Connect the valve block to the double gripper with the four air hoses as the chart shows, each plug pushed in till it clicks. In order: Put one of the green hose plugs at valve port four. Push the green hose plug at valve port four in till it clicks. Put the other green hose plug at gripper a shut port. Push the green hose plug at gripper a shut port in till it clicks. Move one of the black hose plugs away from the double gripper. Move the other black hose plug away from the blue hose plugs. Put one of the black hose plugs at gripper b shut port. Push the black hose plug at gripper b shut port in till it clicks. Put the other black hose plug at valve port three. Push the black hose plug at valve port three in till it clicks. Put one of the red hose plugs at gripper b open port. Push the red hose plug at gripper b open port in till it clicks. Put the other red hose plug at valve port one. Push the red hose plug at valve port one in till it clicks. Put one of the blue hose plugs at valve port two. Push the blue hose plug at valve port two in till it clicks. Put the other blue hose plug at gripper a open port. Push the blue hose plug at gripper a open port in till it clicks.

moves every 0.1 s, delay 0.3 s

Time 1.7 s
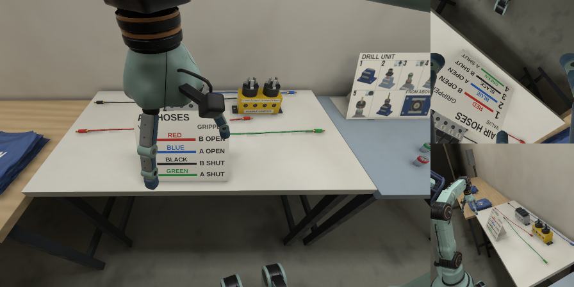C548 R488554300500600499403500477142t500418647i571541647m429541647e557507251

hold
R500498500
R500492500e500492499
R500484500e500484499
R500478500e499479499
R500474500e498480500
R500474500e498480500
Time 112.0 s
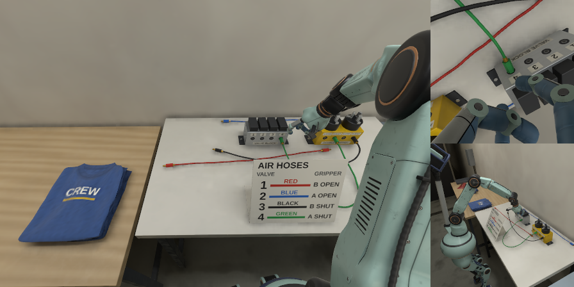C548 R581630384478594528441465573039t500529602i523513646m477513646e567526298

R446500501500489500500
R446500502500489501500
R446500502499489501500
R446501501499489500500
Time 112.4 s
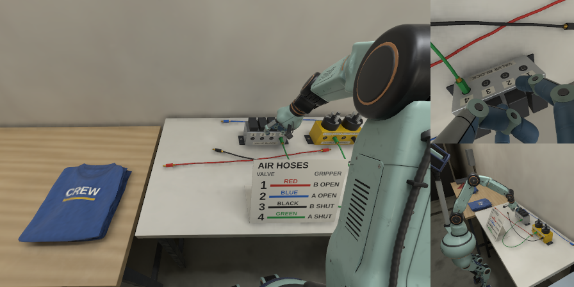C548 R557630384474594524430465562039t500529603i523513646m477513646e559525297

R445503501500489500500
R445504502500489501500
R446507502500489501500
R449513503500489500500
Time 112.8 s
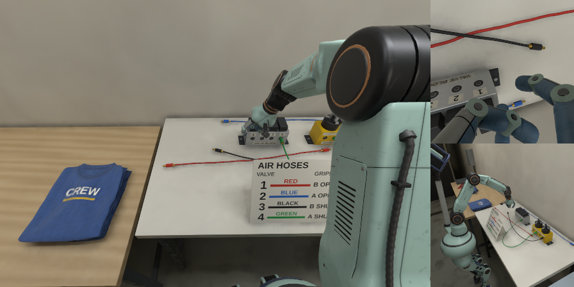C548 R533630384471594518421466551039t500529602i523513646m477513646e551526299

R462526504500489500500
R477537505500490500500
R495538505500492501500
R506532503500494501500
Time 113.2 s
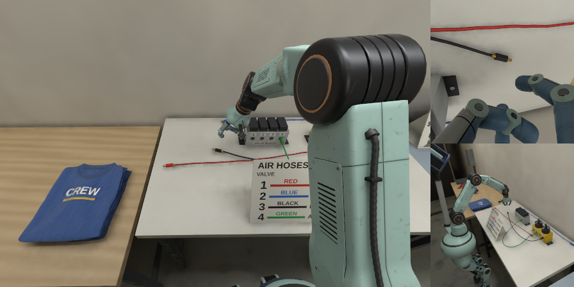C548 R511635385469594513413466537039t500529602i523513646m477513646e543532305

R509523502501497500500
R507517502501499500500
R504509501
hold
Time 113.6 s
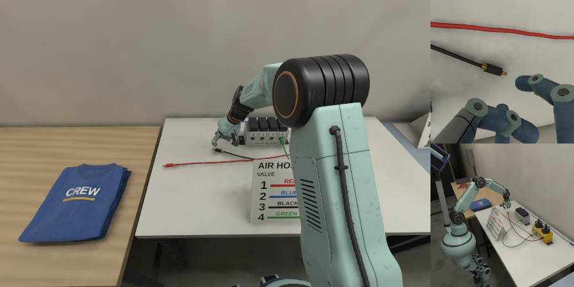C548 R509650386467594509410466527039t500529603i523513646m477513646e542540312

hold
hold
hold
R500509500
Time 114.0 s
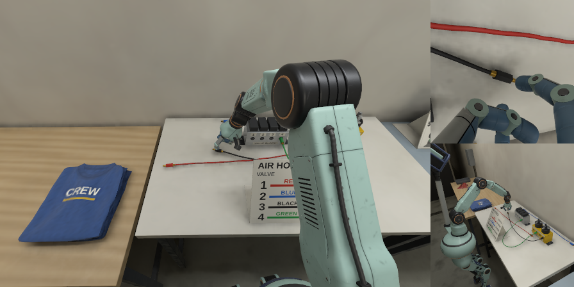C548 R510653387467594509410466526039t500529602i523513646m477513646e542541313

R500517499
R500519499
R500517500
R500514500
R500510500
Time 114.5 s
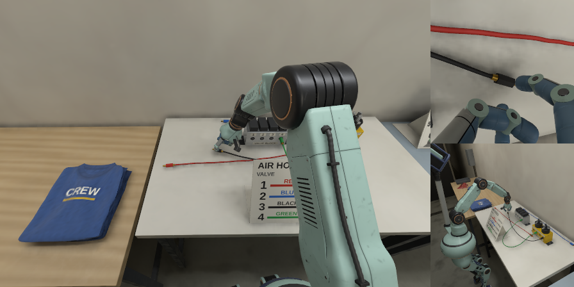C548 R510658386467594509410466527039t500529603i523513646m477513646e542544315

R500505500
hold
hold
hold
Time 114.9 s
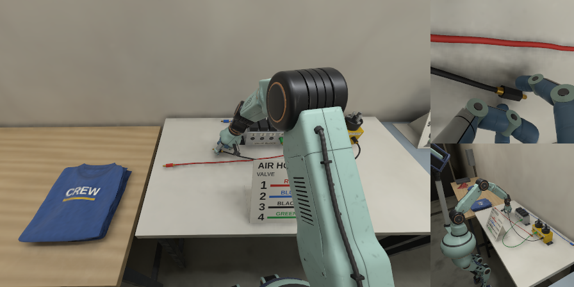C548 R510663387467594509410466527039t500529602i523513646m477513646e541546317

Ri492495500m508495500
Ri487492496m513492496
Ri483490492m517490492
Ri483491491m517491491
Ri484492489m516492489
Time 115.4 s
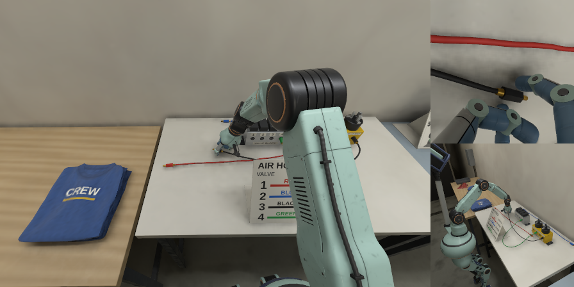C548 R510663387467594510410466526034t500529602i520511647m480512647e541546317

Ri483494489m517494489
Ri483497490m517496490
Rm517498491
Ri483499491
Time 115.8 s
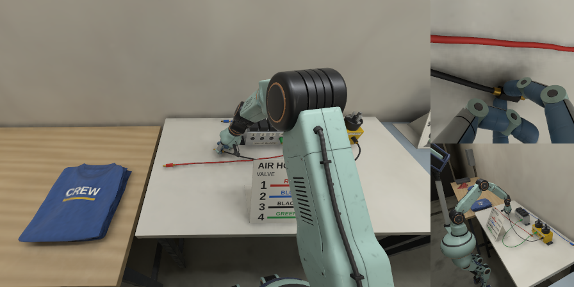C548 R510663387467594510410466526019t500529603i512502642m488502642e541546317

Rt500499499
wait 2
R500496500
R500492500
R500486500
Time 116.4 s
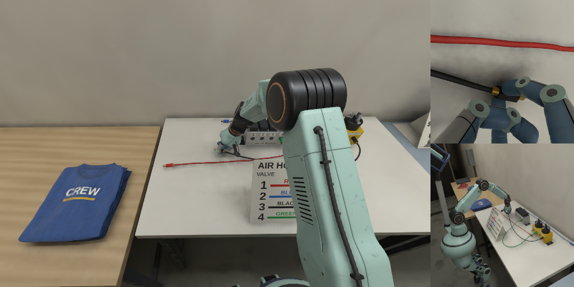C548 R510663387467594510410466526019t500528602i512502642m488502642e541546317

R500481500
R500476500
R500475500
R500484500
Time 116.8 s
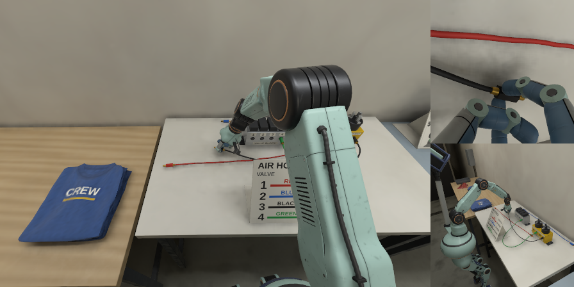C548 R510657387467594510410466526019t500528602i512502642m488502642e542543315

hold
hold
hold
hold
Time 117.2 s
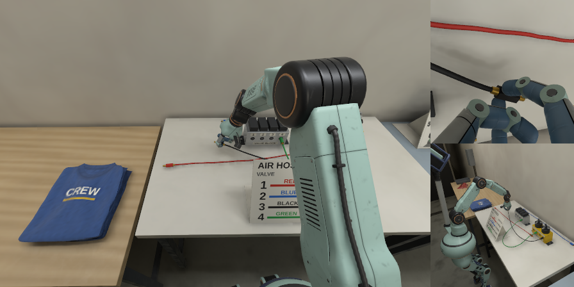C548 R510650387467594510410466526018t500528602i512502642m488502642e542540312

R506492501
R512483502500502500500
R520473502500505501500
R526466503500509502500
R530462503502511504500
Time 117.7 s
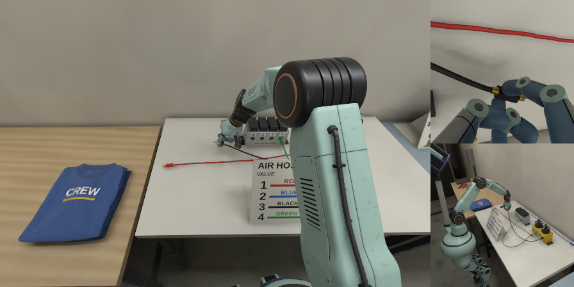C548 R512648387467594510410466527018t500528602i512502642m488502642e544538311

R534460504503512507500
R537459504504512508500
R540461504504512507500
R541466504504512506500
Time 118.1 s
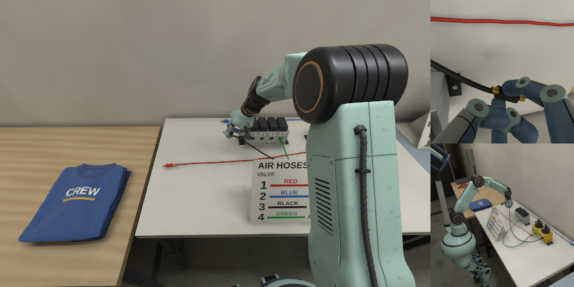C548 R523634388465592516416461538018t500528602i512502642m488502642e551530303

R544468504504512506500
R547471504503512505500
R548474504503513504500
R547475504504512504500
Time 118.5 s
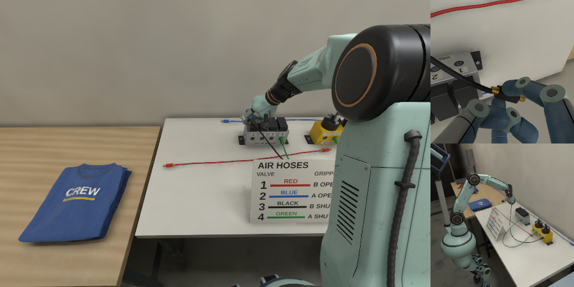C548 R540617391459586529429450549018t500528602i512502642m488502642e558523295

R548474504504512504500
R548473505504513503500
R548474505504513503500
R549478503504512503500
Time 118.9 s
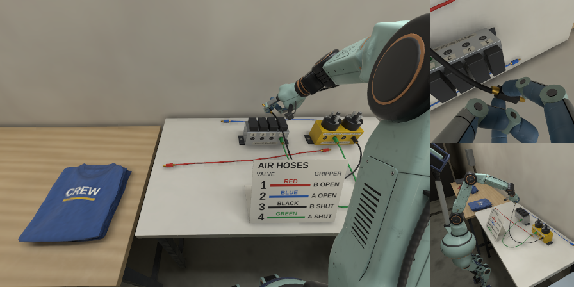C548 R561605393459582541442442558018t500528602i512502642m488502642e564521291

R549484500503512502500
R540504493499513499500
R526524486495513497500
R503537483492512495500
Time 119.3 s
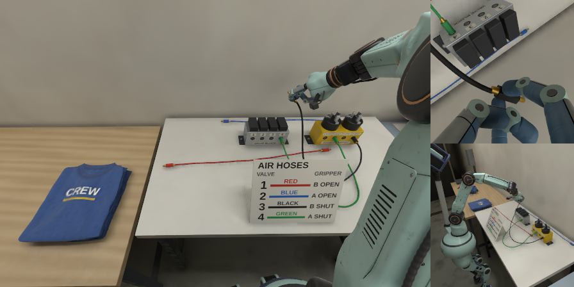C548 R582595395464577552457437564018t500528602i512502642m488502642e570520288

R485543482490512495500
R475544481490512495500
R472544482490512496500
R473545486489512497500
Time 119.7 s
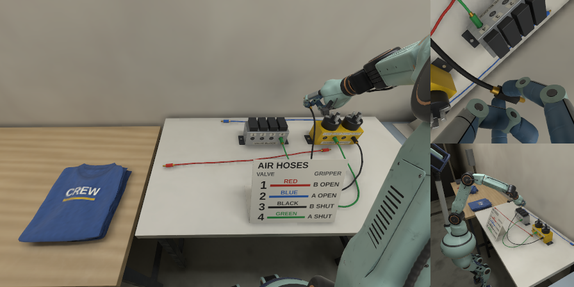C548 R590606389477583551467444576018t500528602i512502642m488502642e568519287

R474547491488512498500
R477548497488512498500
R480548500489512498500
R483543502493511499500
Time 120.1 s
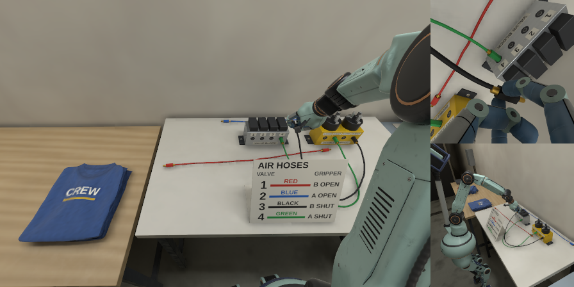C548 R579626382490591540480458589018t500528602i512502642m488502642e563521291

R487534502498508500500
R492524501500505500500
R494517501
R497508501
